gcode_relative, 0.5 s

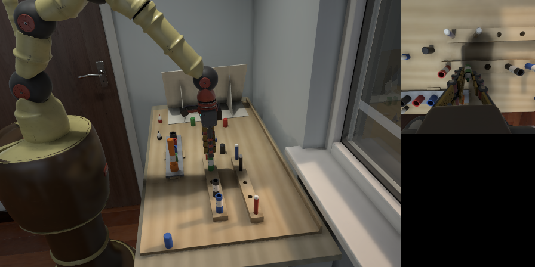R 618 -87 121, 0 0 -100, 0 -100 0, 20. Base. Camera 526 -1025 732, 6 87 -49, 99 -10 -7

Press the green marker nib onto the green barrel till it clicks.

G91 G1 X0.5 Y0.4 Z4.7 A0.0 B0.0 C0.0 S10.4
